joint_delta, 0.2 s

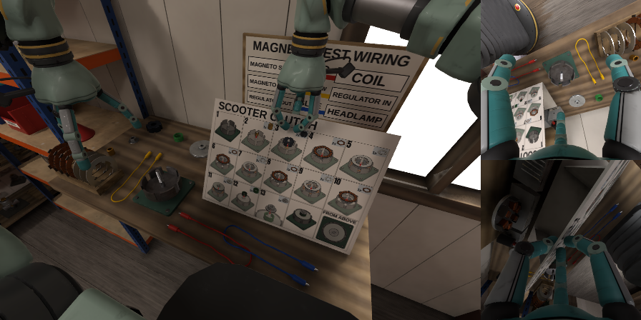R joints 117 -5 -96 58 -104 120 23, 520 79 259, 0 0 -100, -100 1 0, 11, tips 0 -13 147, 12 7 147, -12 7 147. L joints 151 80 -116 114 -135 159 63, 308 448 258, 0 0 -100, -9 100 0, 142, tips 0 82 147, 71 -41 147, -71 -41 147. Torso joints 305. Base. Head 23 42. Camera 103 36 507, 69 29 -67, 38 -92 0

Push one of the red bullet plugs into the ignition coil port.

R517525527582509502563495t500499500i495497500m504497500 B500500500 E500500
